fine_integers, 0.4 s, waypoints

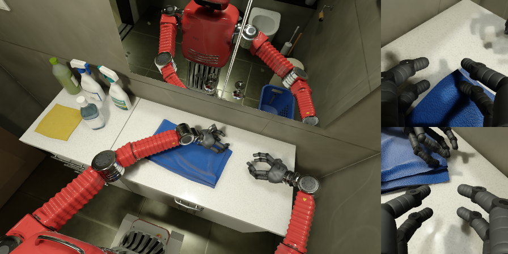R 642 -425 81, 34 78 -53, 91 -41 0, 35, tips 18 -26 147, 18 26 147, -18 26 147, -18 -25 147. L 713 -270 46, 37 -75 -55, -82 -54 19, 42, tips 18 29 147, 18 -29 147, -18 -29 147, -18 29 147. Camera 257 -206 922, 48 11 -87, 32 -95 5
64195,-42533,8108,-19803,-12869,-10981,3545,1828,-2586,14661,1842,2559,14696,-1842,2560,14684,-1842,-2544,14710,71267,-27024,4588,21193,-9961,9874,4233,1848,2926,14653,1842,-2907,14664,-1842,-2900,14696,-1842,2919,14693

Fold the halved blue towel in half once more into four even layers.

64136,-42467,8079,-19795,-12869,-10982,3444,1828,-2556,14659,1842,2527,14689,-1842,2480,14673,-1842,-2558,14705,71275,-27000,4188,21203,-9963,9893,4244,1848,2935,14651,1842,-2918,14658,-1842,-2911,14690,-1842,2930,14688
